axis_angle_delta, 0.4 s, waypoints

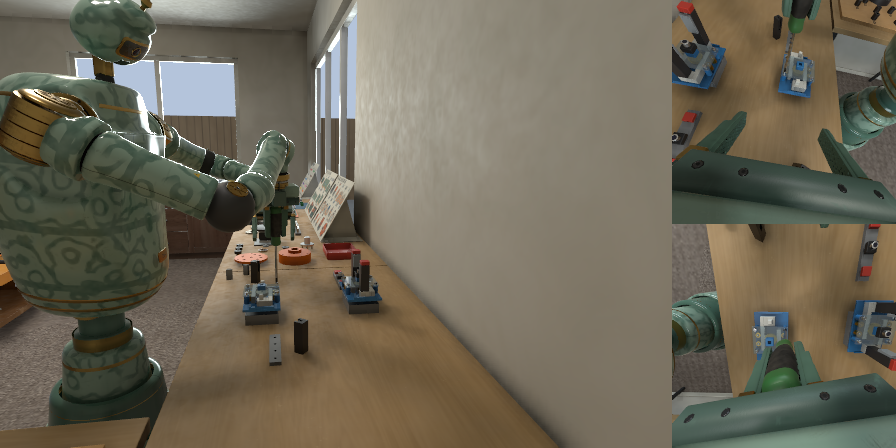R 410 68 990, -3 9 -100, 96 28 0, 29. L 397 242 940, 0 -71 -71, -100 0 0, 100. Base. Camera 455 -958 1216, 11 97 -20, 99 -11 1

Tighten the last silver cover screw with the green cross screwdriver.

right position: 0.1 -0.1 0.0; rotation: 0.00 0.00 -1.00 47.1; gripper: 0.0
left position: 0.0 0.0 0.0
base: 0.0 0.0 0.0
